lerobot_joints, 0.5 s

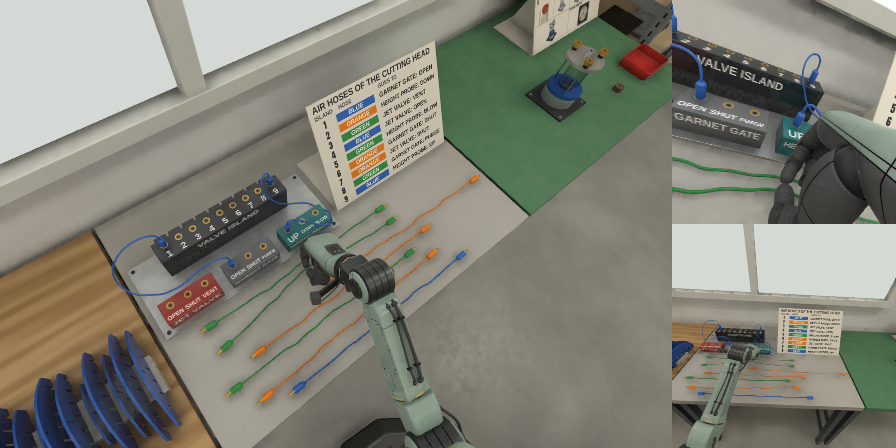R joints 6 16 104 9 -79 10, 689 -2 31, 11 23 -97, 98 -18 7, 0, tips 22 45 128, 25 68 130, 8 53 89, -13 48 80. Torso joints 614. Base. Camera 384 187 948, 36 -30 -88, -52 -85 7
{"j1.pos": 6.4, "j2.pos": 16.3, "j3.pos": 104.5, "j4.pos": 8.8, "j5.pos": -78.8, "j6.pos": 9.9, "grip.pos": 0, "thumb_x.pos": 22.5, "thumb_y.pos": 45.5, "thumb_z.pos": 128.5, "index_x.pos": 24.7, "index_y.pos": 67.6, "index_z.pos": 130.4, "middle_x.pos": 8.1, "middle_y.pos": 52.6, "middle_z.pos": 89.3, "ring_x.pos": -13.3, "ring_y.pos": 48.3, "ring_z.pos": 79.8, "t1.pos": 613.9, "forward.pos": 0.0, "left.pos": 0.0, "turn_left.pos": 0.0}

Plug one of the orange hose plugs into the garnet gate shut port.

{"j1.pos": 15.8, "j2.pos": 17.9, "j3.pos": 102.2, "j4.pos": 24.2, "j5.pos": -84.9, "j6.pos": 0.5, "grip.pos": 10, "thumb_x.pos": 22.5, "thumb_y.pos": 34.1, "thumb_z.pos": 129.4, "index_x.pos": 23.7, "index_y.pos": 78.3, "index_z.pos": 130.4, "middle_x.pos": 8.0, "middle_y.pos": 53.1, "middle_z.pos": 89.6, "ring_x.pos": -13.2, "ring_y.pos": 48.3, "ring_z.pos": 79.3, "t1.pos": 613.9, "forward.pos": 0.0, "left.pos": 0.0, "turn_left.pos": 0.0}
